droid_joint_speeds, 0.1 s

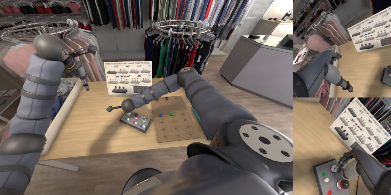R joints 79 30 -111 104 32 -75 107, 546 -114 100, 4 -1 -100, 97 -25 4, 6, tips 16 37 124, 24 58 125, 6 58 125, -10 41 60, -21 40 54. L joints 67 7 -38 92 25 -111 41, 609 47 378, 0 0 -100, -100 0 0, 96, tips 15 12 123, 21 -106 124, 4 -106 125, -13 -107 122, -28 -104 102. Torso joints 796. Base. Camera 120 -37 686, 59 -32 -74, -47 -88 0

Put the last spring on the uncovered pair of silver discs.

[-0.03, -0.01, -0.01, -0.03, -0.03, 0.01, 0.01, 1.00, 0.000, 0.000, 0.000, 0.000, 0.000, 0.000, 0.000, 0.000, 0.000, 0.000, 0.000, 0.000, 0.000, 0.000, 0.000, 0.00, 0.00, 0.00, 0.00, 0.00, 0.00, 0.00, 0.00, 0.000, 0.000, 0.000, 0.000, 0.000, 0.000, 0.000, 0.000, 0.000, 0.000, 0.000, 0.000, 0.000, 0.000, 0.000, 0.000, 0.000, 0.000, 0.00]
